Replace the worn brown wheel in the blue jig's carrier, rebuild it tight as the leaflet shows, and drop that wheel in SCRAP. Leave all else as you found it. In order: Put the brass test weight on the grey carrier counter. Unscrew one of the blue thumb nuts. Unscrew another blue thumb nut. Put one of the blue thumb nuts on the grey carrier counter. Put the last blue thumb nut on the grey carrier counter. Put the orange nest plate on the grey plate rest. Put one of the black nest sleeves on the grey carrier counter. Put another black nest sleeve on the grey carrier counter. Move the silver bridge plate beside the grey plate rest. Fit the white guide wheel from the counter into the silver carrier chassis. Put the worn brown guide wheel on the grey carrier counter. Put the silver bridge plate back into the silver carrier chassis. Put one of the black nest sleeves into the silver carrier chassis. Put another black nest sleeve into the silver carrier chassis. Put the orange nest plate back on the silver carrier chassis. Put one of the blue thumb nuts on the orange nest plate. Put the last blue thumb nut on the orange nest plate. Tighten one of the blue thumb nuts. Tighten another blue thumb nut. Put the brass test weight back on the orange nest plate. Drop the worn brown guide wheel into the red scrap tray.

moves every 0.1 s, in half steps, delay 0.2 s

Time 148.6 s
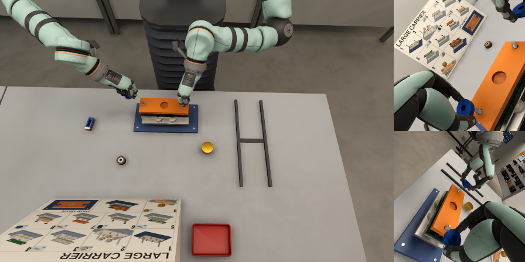C567 R452657349500600500598500479013t513522604i513557605m505537553e379606404 L496661347500600500533500595013t513479604i513445606m506462553e571635397

R528522497499480502500t501510497
R515520500500492500500
R506508502
Rt501507499i500493499
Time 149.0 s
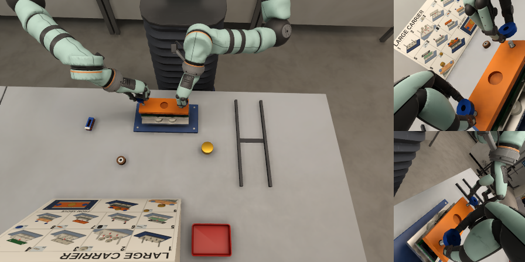C567 R461661348499600500600501506013t513522604i514557605m505538552e388610396 L496663347500600500533500595013t513479604i513445606m506462553e571635398

Rt501504499i500496499m500499501
Rm500499502
R500498500m500499503 L504500501
R498504499500498500500t500505499 L505504503
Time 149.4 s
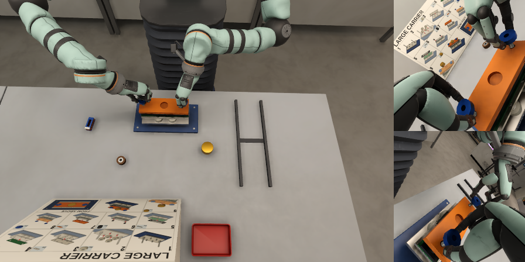C567 R461663348500600500600500506014t513521604i513557605m505538553e389611396 L496663347500600500533500595013t513479604i513445606m506462553e571635398

R498508499 L503506505
R499506502 L501506504
R501506502 L501506502
R501508502 L501508502
